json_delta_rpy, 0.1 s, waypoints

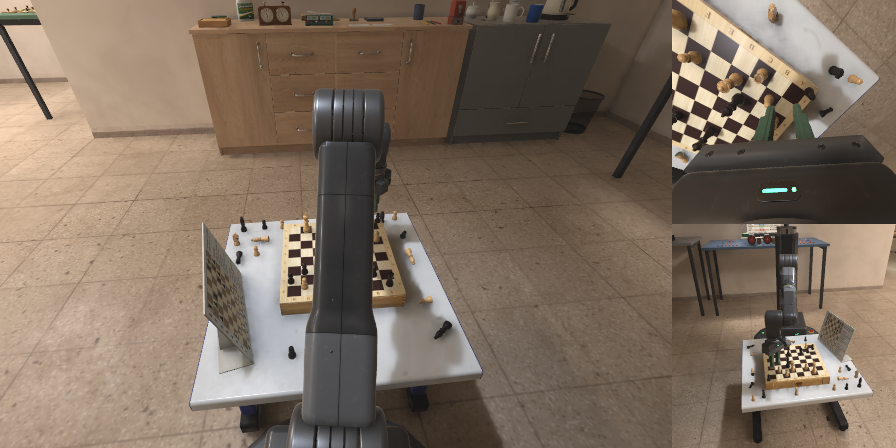R 703 -94 518, 0 0 -100, 71 -70 0, 25. Base. Camera -82 1 1075, 79 1 -61, 1 -100 0

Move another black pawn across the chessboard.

{"arm": {"position": {"x": 29.8, "y": -23.9, "z": -1.0}, "rotation": {"roll": 0.0, "pitch": 0.1, "yaw": -7.5}}, "base": {"forward": 0.2, "left": 0.2, "turn_left": 0.0}}
